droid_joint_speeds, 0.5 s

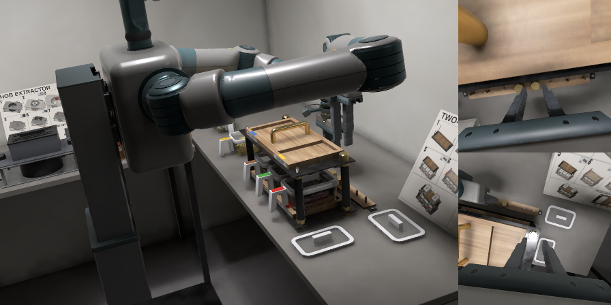R joints 99 30 -99 110 -84 83 -107, 556 -107 253, -1 0 -100, 9 -100 0, 41. L joints 78 26 -96 87 79 -78 -117, 644 122 69, 0 0 -100, 0 100 0, 41. Torso joints 778. Base. Camera -117 -1295 820, 25 89 -39, 94 -32 -12

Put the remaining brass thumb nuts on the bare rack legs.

[0.00, 0.00, 0.00, 0.00, 0.00, 0.00, 0.00, 0.68, 0.00, 0.01, 0.00, 0.00, 0.00, 0.00, 0.00, 0.68, 0.000, 0.000, 0.000, 0.000]
